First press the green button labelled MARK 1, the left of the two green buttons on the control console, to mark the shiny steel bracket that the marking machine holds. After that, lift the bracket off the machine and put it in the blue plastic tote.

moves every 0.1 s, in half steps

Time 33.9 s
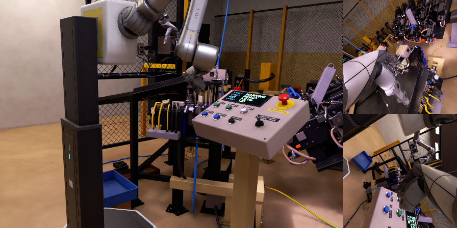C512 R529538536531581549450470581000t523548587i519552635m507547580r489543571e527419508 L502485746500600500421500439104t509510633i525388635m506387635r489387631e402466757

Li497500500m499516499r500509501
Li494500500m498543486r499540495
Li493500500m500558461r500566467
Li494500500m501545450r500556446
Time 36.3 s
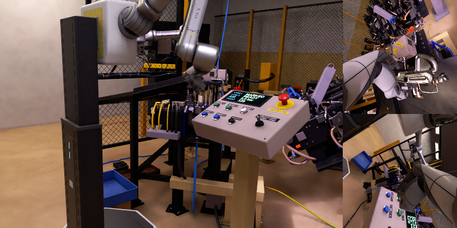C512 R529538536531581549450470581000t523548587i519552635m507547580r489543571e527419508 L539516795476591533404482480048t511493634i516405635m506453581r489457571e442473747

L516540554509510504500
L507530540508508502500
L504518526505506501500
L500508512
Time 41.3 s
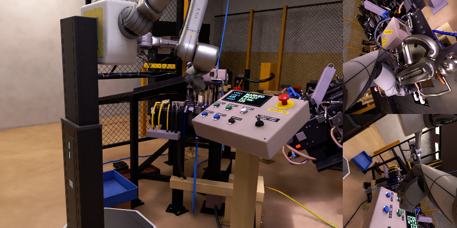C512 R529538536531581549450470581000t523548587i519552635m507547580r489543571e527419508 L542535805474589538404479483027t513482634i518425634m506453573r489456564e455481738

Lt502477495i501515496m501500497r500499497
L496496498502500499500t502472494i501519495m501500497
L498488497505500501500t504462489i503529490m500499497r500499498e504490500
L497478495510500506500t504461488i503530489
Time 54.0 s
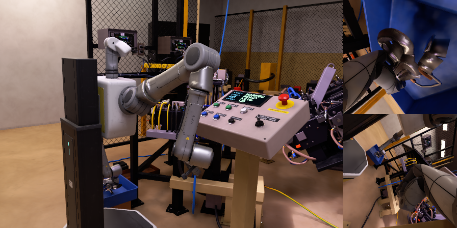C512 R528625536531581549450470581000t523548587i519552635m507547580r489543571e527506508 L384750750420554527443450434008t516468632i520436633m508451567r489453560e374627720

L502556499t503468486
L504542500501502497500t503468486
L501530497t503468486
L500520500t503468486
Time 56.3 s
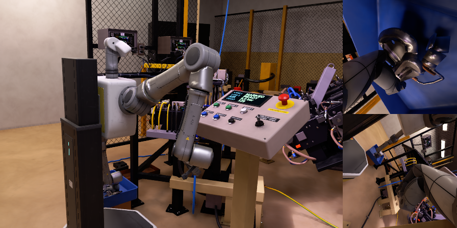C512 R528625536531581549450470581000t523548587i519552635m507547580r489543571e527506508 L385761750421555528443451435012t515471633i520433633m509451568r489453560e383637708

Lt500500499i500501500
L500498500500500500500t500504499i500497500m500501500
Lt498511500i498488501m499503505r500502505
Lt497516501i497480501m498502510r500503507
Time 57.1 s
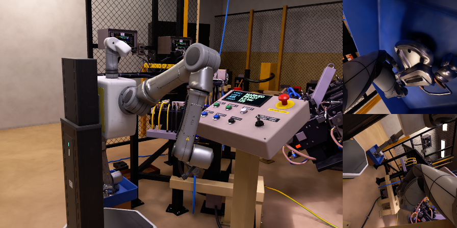C512 R528625535531581549450470581000t523548587i519552635m507547580r489543571e527506508 L385761750421554528443451435042t512488634i514406634m507453578r489457570e383637709

Lm500500502r500500501
L502502499t499503500i501488499m500500501
L503498498t499506500i502484499
L507494496t499505500i503484499
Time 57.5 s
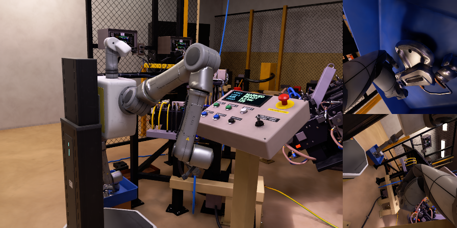C512 R528625535531581549450470581000t523548587i519552635m507547580r489543571e527506508 L386760750421554528443451434050t512492634i513399635m507453580r489457571e383637709

L513490495i504488499
L521482492i505493499
L526470489i504497499
L528454488i501506501
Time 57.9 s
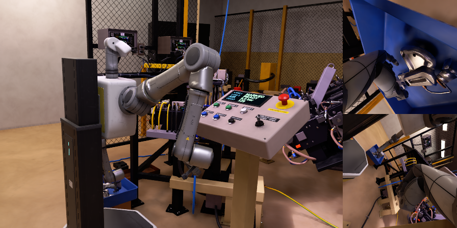C512 R528625536531581549450470581000t523548587i519552635m507547580r489543571e527506508 L390755748421555528442451435056t511494634i518391634m507453580r489457571e381634713

L527438491i499511501e481458551
L522424494i499512501e476448558
L511408496i499508501e466438560
L507398496e461434556
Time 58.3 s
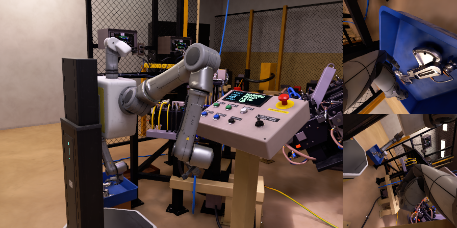C512 R528625536531581549450470581000t523548587i519552635m507547580r489543571e527506508 L394738746422555528442451435050t511494634i516403635m507453580r489457571e375623725

L506394499e462432550
L504406500e471442541
L502426499
L502454499
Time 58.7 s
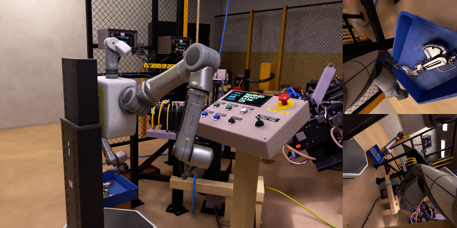C512 R528625536531581549450470581000t523548587i519552635m507547580r489543571e527506508 L395720746422555528442451435049t511494634i516404636m507453580r489457571e368611733

hold
L500496500
hold
hold
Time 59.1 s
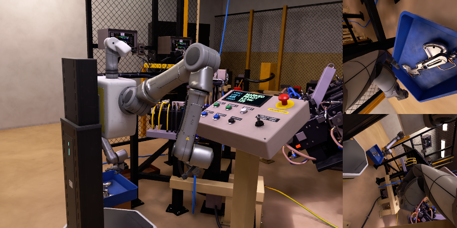C512 R528625536531581549450470581000t523548587i519552635m507547580r489543571e527506508 L395719746421555528443451435049t511494634i516404636m507453580r489457571e368609734

hold
hold
hold
hold
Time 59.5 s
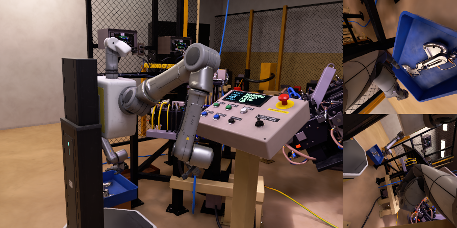C512 R528625536531581549450470581000t523548587i519552635m507547580r489543571e527506508 L395719746421555528443451435049t511494634i516404636m507453580r489457571e368610734

hold
hold
hold
hold
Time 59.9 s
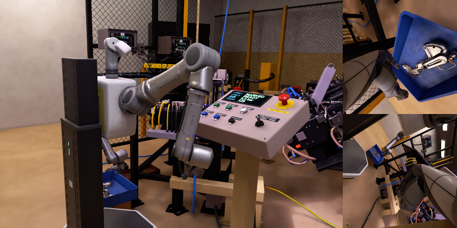C512 R528625536531581549450470581000t523548587i519552635m507547580r489543571e527506508 L395719746421555528443451435049t511494634i516404636m507453580r489457571e368610734

done
